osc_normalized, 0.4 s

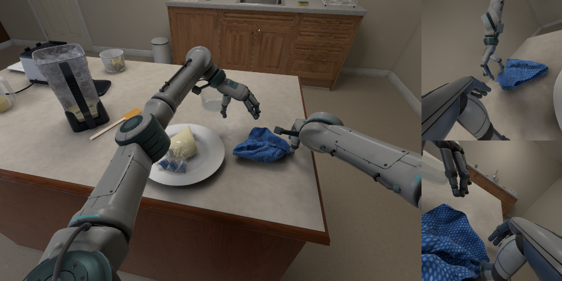R 689 143 934, 15 16 -98, 95 26 19, 42, tips 15 18 121, 21 75 123, 4 75 122, -13 75 120, -28 77 107. L 673 332 974, 14 -18 -97, -26 94 -21, 93, tips 15 10 122, 21 -104 119, 4 -105 123, -12 -106 120, -28 -102 98. Camera 117 50 1420, 59 44 -68, 59 -81 0

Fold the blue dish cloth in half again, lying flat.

[-0.123, -0.048, 0.312, 0.161, 0.201, 0.145, 0.12, 0.001, 0.030, -0.001, 0.000, 0.000, 0.000, 0.000, 0.000, 0.000, 0.000, 0.000, 0.000, 0.000, 0.000, 0.000, 0.000, 0.000, 0.000, 0.000, 0.000, 0.000, -1.00, 0.000, 0.000, 0.000, 0.000, 0.000, 0.000, 0.000, 0.000, 0.000, 0.000, 0.000, 0.000, 0.000, 0.000, 0.000]
